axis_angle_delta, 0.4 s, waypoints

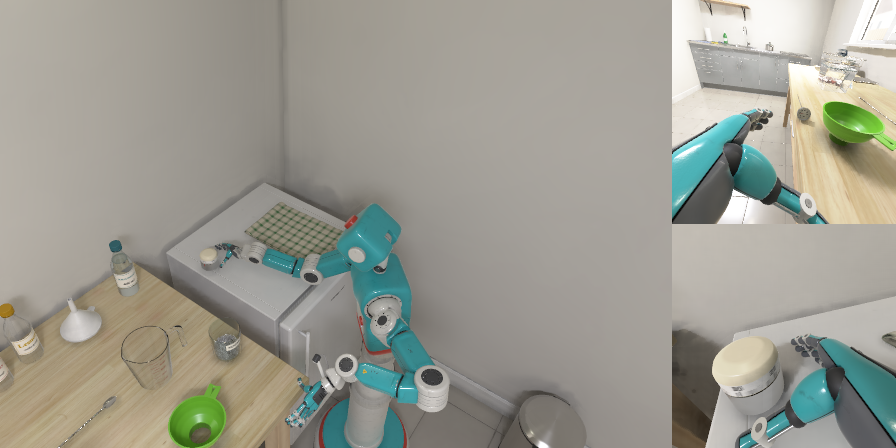R 513 -373 34, 86 11 -50, 13 -99 0, 63, tips 10 -20 75, 14 81 75, 2 82 76, -8 82 73, -19 79 59. L 331 291 173, 81 -31 -50, -36 -93 0, 63, tips 10 25 69, 14 -87 70, 3 -88 71, -9 -88 69, -21 -84 54. Camera 400 939 1322, -17 -73 -66, -98 18 5

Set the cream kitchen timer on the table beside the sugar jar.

right position: 3.3 0.4 -0.8; thumb: 0.0 0.0 0.0; index: 0.0 0.0 0.0; middle: 0.0 0.0 0.0; ring: 0.0 0.1 -0.1; little: 0.0 0.1 0.0
left position: 0.0 0.0 0.0; thumb: 0.0 0.0 0.0; index: 0.0 0.0 0.0; middle: 0.0 0.1 0.0; ring: 0.0 0.0 0.0; little: 0.0 0.0 0.0
